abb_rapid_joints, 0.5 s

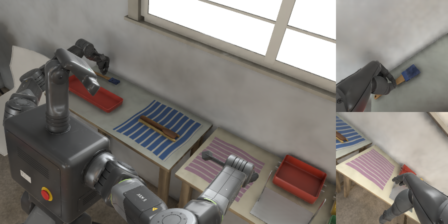R joints 51 129 -48 123 113 -38 3, 340 -480 940, 0 0 -100, 100 0 0, 96, tips 15 -12 123, 21 106 124, 4 106 125, -13 107 122, -28 104 102. L joints 76 49 -49 59 62 -63 5, 678 456 826, 1 1 -100, -100 -4 -1, 0, tips 15 -43 124, 17 -53 125, 6 -44 73, -10 -41 65, -21 -39 59. Torso joints 179. Base. Camera -319 -608 1757, 65 41 -64, 58 -81 7
T_ROB_R: MoveAbsJ [50.8,129.1,-48.1,123.3,112.5,-38.2,3.1], vmax, fine, tool0;
T_ROB_R: g_MoveTo 96.0;
T_ROB_R: Set_thumb [14.9,-11.9,123.1];
T_ROB_R: Set_index [21.1,105.6,124.2];
T_ROB_R: Set_middle [3.9,106.2,125.3];
T_ROB_R: Set_ring [-12.5,106.7,121.6];
T_ROB_R: Set_little [-28.2,104.3,102.2];
T_ROB_L: MoveAbsJ [76.3,49.0,-49.1,59.1,61.8,-63.4,4.6], vmax, fine, tool0;
T_ROB_L: g_MoveTo 0.0;
T_ROB_L: Set_thumb [15.0,-42.8,124.1];
T_ROB_L: Set_index [16.6,-53.0,125.3];
T_ROB_L: Set_middle [6.4,-43.8,73.3];
T_ROB_L: Set_ring [-10.0,-40.7,65.0];
T_ROB_L: Set_little [-21.0,-39.4,58.8];
Set_torso [179.1];
Set_base [0.0,0.0,0.0];

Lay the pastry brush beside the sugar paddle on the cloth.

T_ROB_L: MoveAbsJ [75.8,49.6,-48.9,59.7,62.1,-63.4,4.5], vmax, fine, tool0;
T_ROB_L: Set_thumb [17.2,-61.7,116.6];
T_ROB_L: Set_index [19.4,-37.4,118.8];
T_ROB_L: Set_middle [6.5,-43.8,67.1];
T_ROB_L: Set_ring [-10.0,-40.7,60.4];
T_ROB_L: Set_little [-20.9,-39.5,54.1];
Set_base [0.0,-0.1,0.0];
